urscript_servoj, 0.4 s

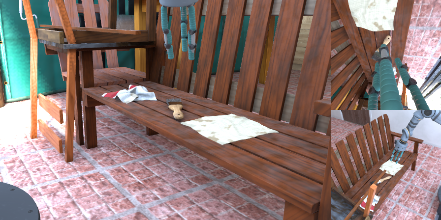R joints 5 -28 51 102 42 13 17, 633 212 510, 23 25 -94, -62 -71 -34, 50. Torso joints 452. Base. Camera 192 -597 599, 42 87 -27, 90 -43 1
servoj([0.0896, -0.4966, 0.8975, 1.7846, 0.7412, 0.2351, 0.3016])
rq_move(155)
set_torso([0.452])
set_base([0.000, 0.000, 0.0000])

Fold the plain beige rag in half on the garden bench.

servoj([0.0940, -0.5019, 0.9030, 1.7826, 0.7560, 0.2318, 0.2893])
set_torso([0.413])
